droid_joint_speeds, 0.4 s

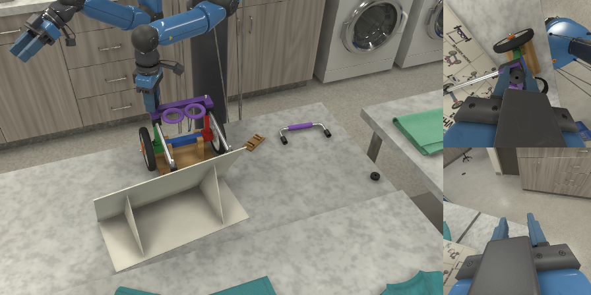R joints 48 -4 129 0 -60 0, 412 -581 415, 61 -67 -42, -74 -67 0, 40. L joints -46 42 55 1 -98 -63, 485 -216 261, -1 -1 -100, -94 33 1, 29. Torso joints 838. Base. Camera 1556 -111 1062, -73 7 -68, 10 100 0

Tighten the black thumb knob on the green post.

[0.00, 0.00, 0.00, 0.00, 0.00, 0.00, 0.57, 0.00, 0.00, 0.00, -0.01, 0.00, -1.50, 0.73, 0.000, 0.000, 0.000, 0.000]
